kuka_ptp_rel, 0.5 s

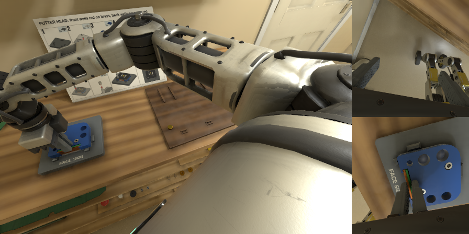R joints 88 3 -99 72 -89 80 3, 466 43 49, 0 0 -100, 92 -39 0, 8. L joints 107 84 -84 125 -75 108 -140, 310 342 224, 0 0 -100, -7 -100 0, 110. Torso joints 418. Base. Head -44 51. Camera 95 -53 435, 46 -43 -78, -69 -72 0

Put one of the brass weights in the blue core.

R: PTP_REL {A1 1.64, A2 2.73, A3 0.78, A4 4.14, A5 0.73, A6 1.14, A7 3.74}
R: GRIP(8.9)
L: PTP_REL {A1 0.02, A2 -0.09, A3 0.01, A4 0.03, A5 0.03, A6 0.02, A7 0.11}
